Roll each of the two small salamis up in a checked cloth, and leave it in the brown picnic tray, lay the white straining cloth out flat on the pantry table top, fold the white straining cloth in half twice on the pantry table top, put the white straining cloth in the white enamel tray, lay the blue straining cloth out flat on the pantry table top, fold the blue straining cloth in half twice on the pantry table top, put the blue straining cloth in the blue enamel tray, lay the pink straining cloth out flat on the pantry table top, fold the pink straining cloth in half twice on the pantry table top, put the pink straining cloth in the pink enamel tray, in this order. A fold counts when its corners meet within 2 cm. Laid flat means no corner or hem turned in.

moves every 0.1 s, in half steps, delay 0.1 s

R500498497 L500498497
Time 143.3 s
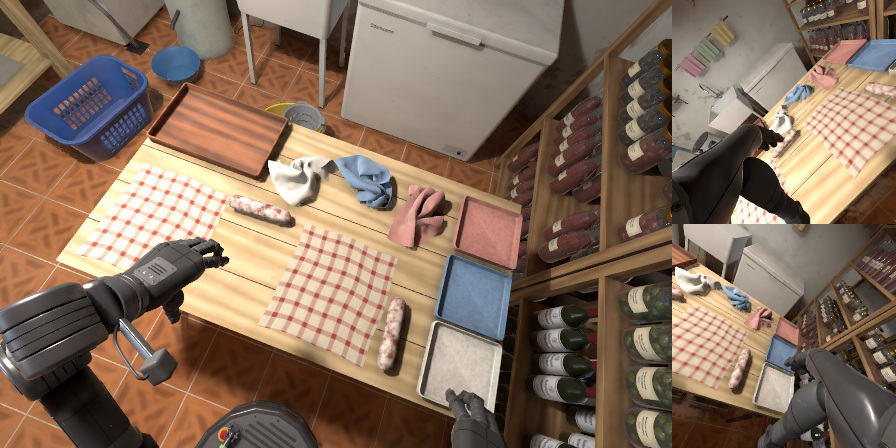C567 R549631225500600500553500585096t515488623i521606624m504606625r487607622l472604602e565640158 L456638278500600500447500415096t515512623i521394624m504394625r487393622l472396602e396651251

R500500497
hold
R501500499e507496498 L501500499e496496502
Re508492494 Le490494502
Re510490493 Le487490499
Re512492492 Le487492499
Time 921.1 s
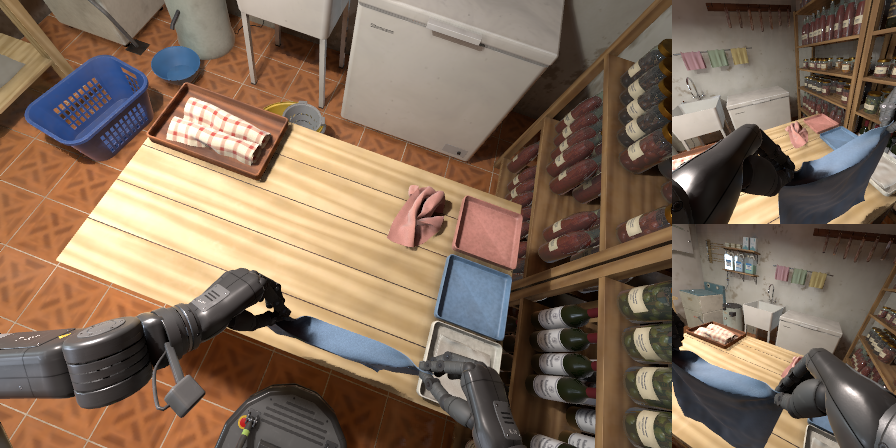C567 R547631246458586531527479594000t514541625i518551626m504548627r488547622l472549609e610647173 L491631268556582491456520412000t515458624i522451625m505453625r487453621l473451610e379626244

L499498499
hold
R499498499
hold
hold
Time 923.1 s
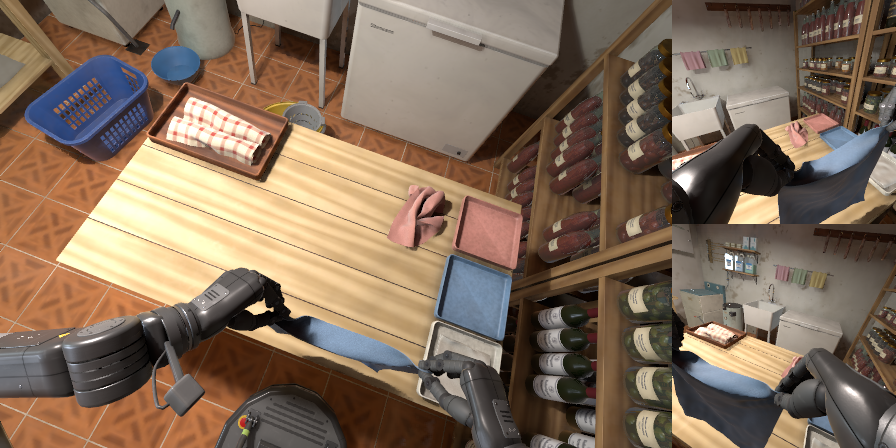C567 R547631246458586530526479594000t514541625i518551626m504548627r488547622l472549609e609647173 L490631268556582490456520412000t515458624i522451625m505453625r487453621l473451610e379627244

hold
hold
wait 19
R497506492497502503500 L497508492497500503500
R495516485495500506500 L492518485494500503500
R492524476490500507500 L489528476490500505500
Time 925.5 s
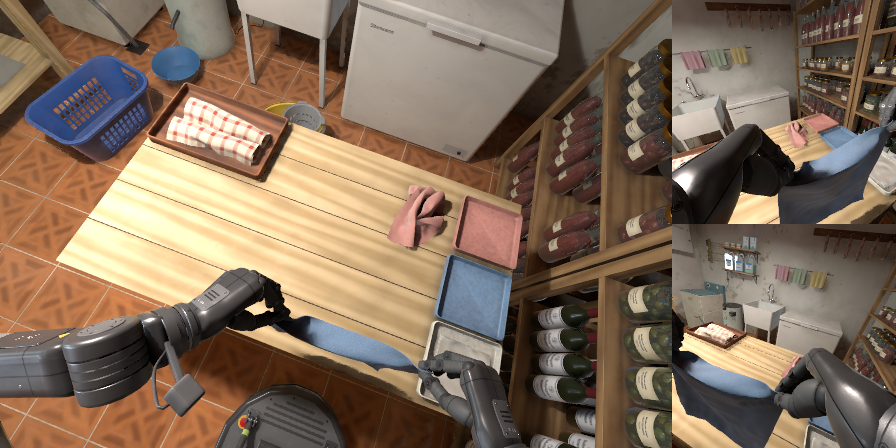C567 R547631246458586530527480594000t514541625i518551626m504548627r488547622l472549609e609647173 L490631267556582490456519412000t515458624i522451625m505453625r487453621l473451610e379627244

R490526472489500506500 L488532472487500505500
R492530471488500508500 L486536474487500505500
R492532473488500508500 L488538478487500505500
R495532485492500506500 L492540488492500503500
R500532497 L497542497494500503500
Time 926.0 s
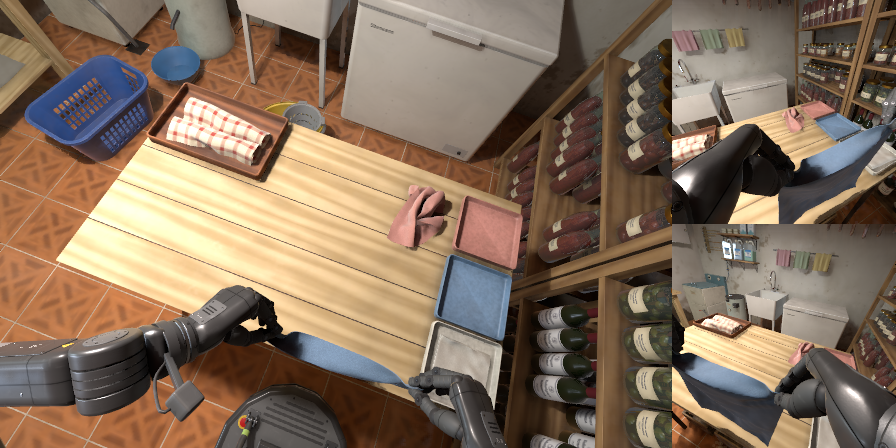C567 R544639239452585522528491596000t514541625i518551626m504548627r488547622l472549609e611650169 L487640261553583482456508411000t515458624i522451625m505453625r487453621l473451610e376629241

R505532510497498500500 L502542510
R509530519 L506538520e501506501
R511528529499500499500 L511534526500500503500
R513528533499502499500 L513528531
R514528538497502497500 L513528533500500503500
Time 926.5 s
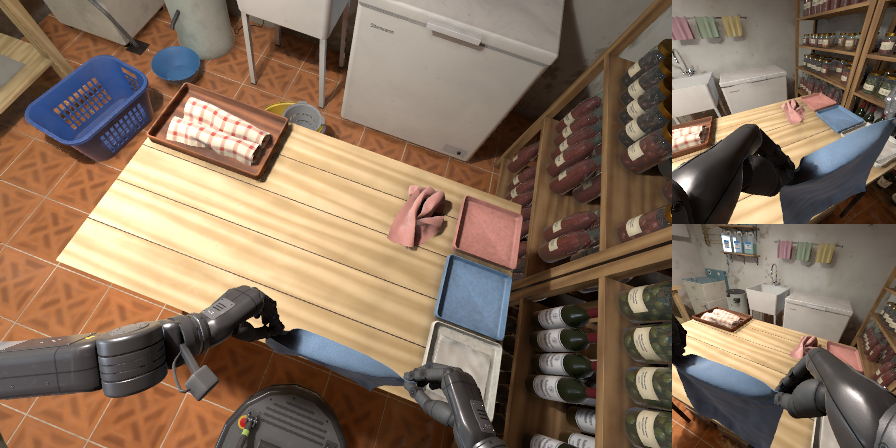C567 R546647242452585519527494596000t514541625i518551626m504549627r488547622l472549609e610655167 L488651264551583479456505411000t515458624i522451625m505454625r487453621l473451610e376631241

R516528539497500497500 L511528535502498504500
R514528538497500497500 L513530533500498506500
R511530535497500497500 L513530531
R511534532497500497500 L512532528499500504500
R511534529496500496500 L511532526500500506500
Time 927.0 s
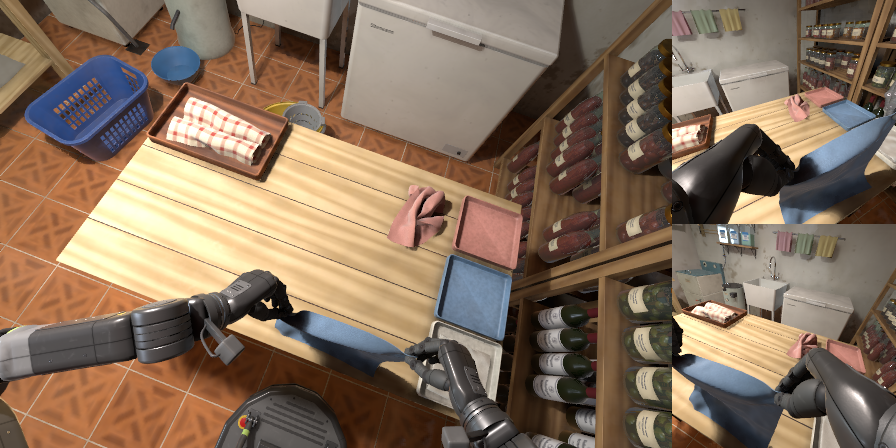C567 R549655252453587517527496596000t514541625i518551626m504549627r488547622l472549609e608658170 L491659273548585479456503410000t515458624i522451625m505454625r487453621l473451610e380634245

R511536529496502496500 L509534525499500507500
R511534529496502496500 L509534525
R512536528496500496500 L509534525499500504500
R511536526496500496500 L510534528500500506500
R512538528496500496500 L510534528499498507500
